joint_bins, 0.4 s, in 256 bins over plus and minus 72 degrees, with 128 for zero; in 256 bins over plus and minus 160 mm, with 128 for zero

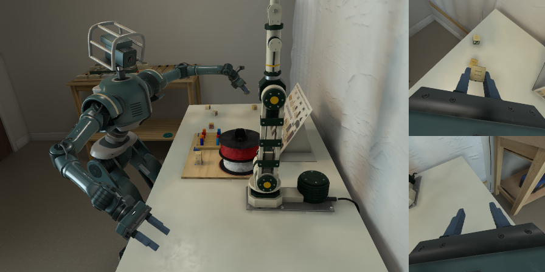R joints 56 78 -61 59 -56 31 -44, 571 -656 115, 86 0 -51, -1 -100 0, 56. L joints 80 87 -78 82 -117 63 45, 481 669 142, 46 43 -78, 69 -73 1, 29. Torso joints 301. Base. Camera 995 -1244 786, -36 82 -44, 93 37 -6

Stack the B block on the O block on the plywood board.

128 128 128 128 128 128 128 131 135 136 140 147 158 134 80 0 128 128 128 128
